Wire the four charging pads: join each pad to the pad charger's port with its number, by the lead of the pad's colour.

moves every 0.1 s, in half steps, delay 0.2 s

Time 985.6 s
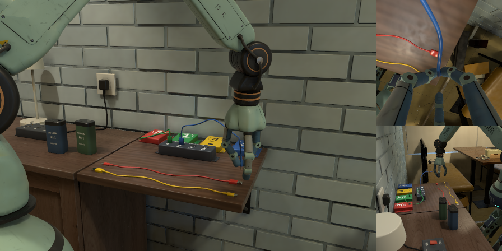C515 R530575430500600506584503446037t500490647i510505648m450529647e469453403

R439510461492532501500
R439512465492532501500
R441516472494532501500
R443520476496532502500
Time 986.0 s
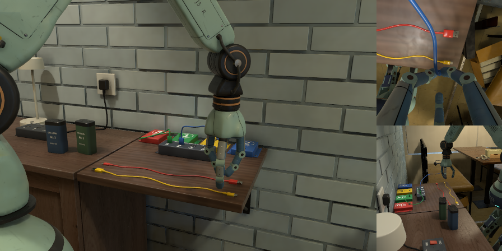C515 R517577421500600501568501427037t500490647i510505648m450529647e463448401

R445522480499532502500
R444526482500534500500
R443528486500534500500
R448530490499530502500
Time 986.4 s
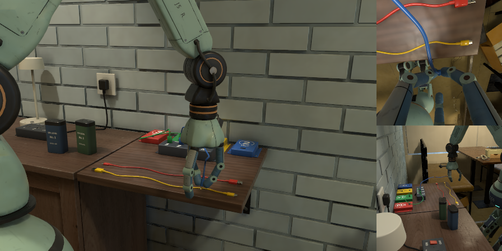C515 R504582416500600499548500412037t500490647i510505648m450529647e459446401

R453530493499526502500
R465524497500520500500
R476516500500514500500
R488508499
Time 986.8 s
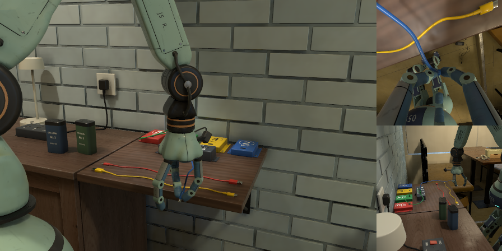C515 R493588414499600499528499404037t500490647i510505648m450529647e459447403

R496504499502502501500
hold
R500500500500500500500
hold
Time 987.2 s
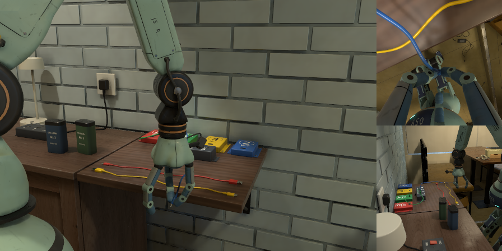C515 R491590414499600500523500403037t500490647i510505648m450529647e459447403

hold
hold
hold
hold
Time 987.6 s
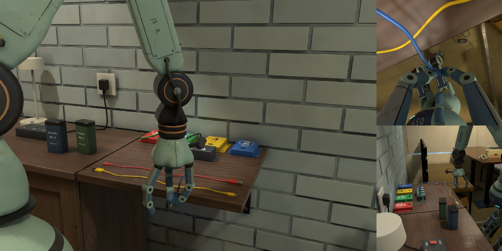C515 R491590414499600499523500403037t500490647i510505648m450529647e459447403

hold
hold
hold
hold
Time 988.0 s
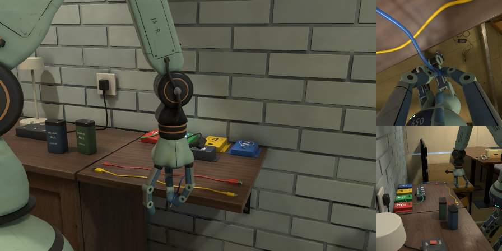C515 R491590414499600499523500403037t500490647i510505648m450529647e459447403

hold
hold
hold
hold
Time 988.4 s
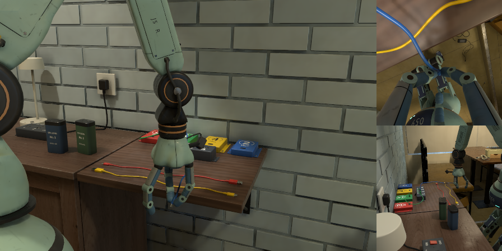C515 R491590414499600499523500403037t500490647i510505648m450529647e459447403

hold
hold
hold
hold
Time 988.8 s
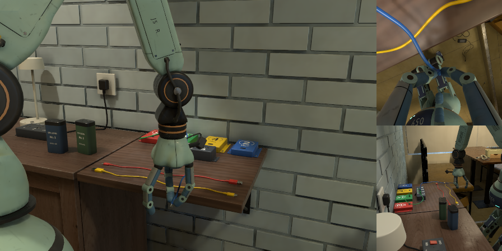C515 R491590414499600499523500403037t500490647i510505648m450529647e459447403

hold
hold
hold
hold
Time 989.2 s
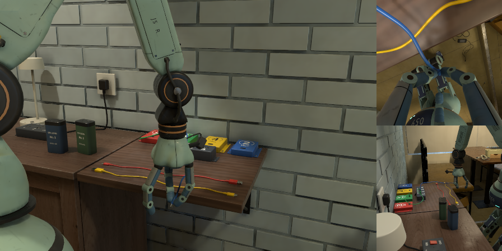C515 R491590414499600499523500403037t500490647i510505648m450529647e459447403

hold
hold
R500504497500502500500
R499510494500504500500
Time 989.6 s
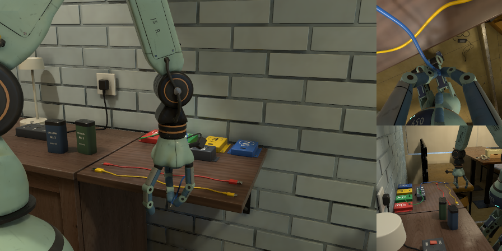C515 R491590414499600499523500403037t500490647i510505648m450529647e459447403

R499512494500504500500
R499512494500504500500
R499512494500504500500
R499512494500504500500
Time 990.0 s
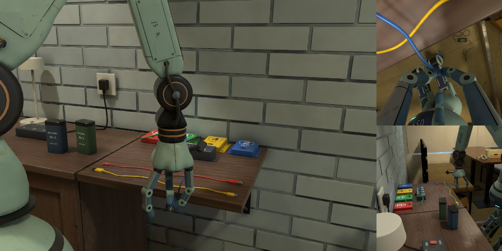C515 R490592413499600499520500402037t500490647i510505648m450529647e461448404

R500508497500504500500
hold
hold
Rt500501500i498500499m503498500
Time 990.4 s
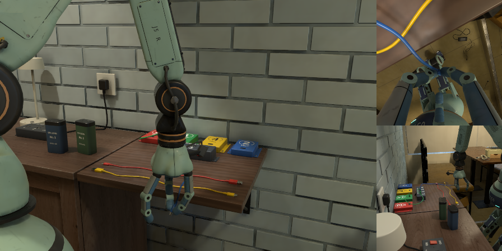C515 R490594412499600499518499402037t500490647i510505648m450529647e462449405

Rm510494500
Rt500501500
Rm510494499
Rm510494499
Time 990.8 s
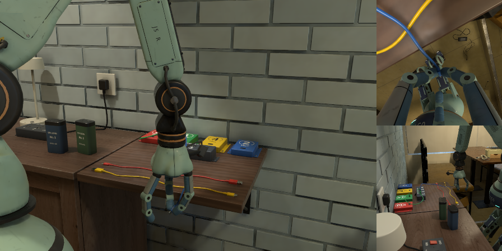C515 R490594412499600499518500402032t500489647i510506647m457525647e462449405

Rm510494500
Rm510494500
Rm510494500
Rm510494500
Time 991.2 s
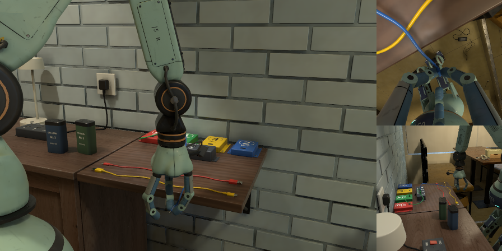C515 R490594412499600499518500402023t500489647i510506647m468518646e462449405

Rm510494500
Rt500502499i498499499m505498500
Rt500506497i493496496m502499498
Rt500508496i490494494m503499497
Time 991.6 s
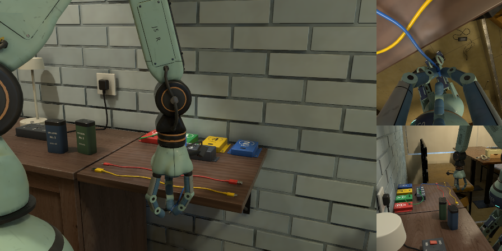C515 R490594412499600499518500402015t500489647i510506647m479512647e462449405

Rt500505497i493495496m500500498
Rt500503499i496495498m498501501
Rt500502499i498495498m496502501
Ri498496499m496502502
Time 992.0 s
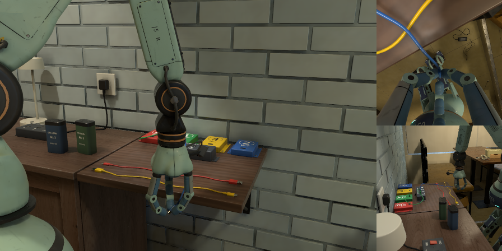C515 R490594412499600499518500402012t500491646i508506647m480512644e462449405

Rt500502499
Ri498497499m498501501
hold
Rm498501500
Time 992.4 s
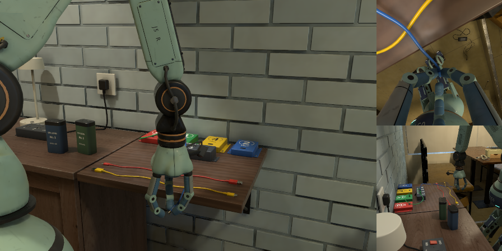C515 R490594412499600499518500402016t500490647i509506647m476514646e462449405

Rt500501499
Rt500501500
Ri498498499
hold
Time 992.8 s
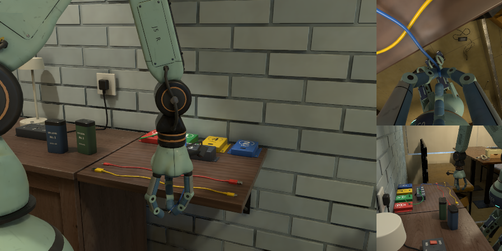C515 R490594412499600499518500402018t500490647i509505647m475515646e462449405

hold
hold
hold
hold
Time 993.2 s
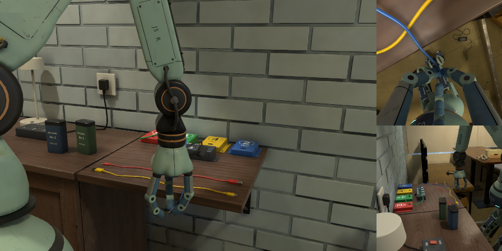C515 R490594412499600499518500402018t500489647i509506648m475515646e462449405

hold
hold
hold
hold
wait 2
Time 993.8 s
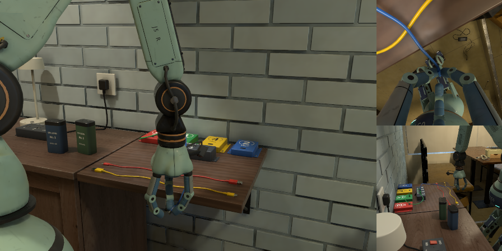C515 R490594412499600499518500402018t500489647i509506648m475515646e462449405

hold
hold
hold
hold
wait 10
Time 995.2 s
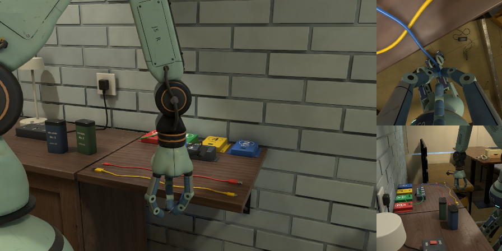C515 R490594412499600499518500402018t500489648i509506648m475515646e462449405

hold
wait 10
Rt500496499i503502500m503498501
hold
Rt500496499i503502500
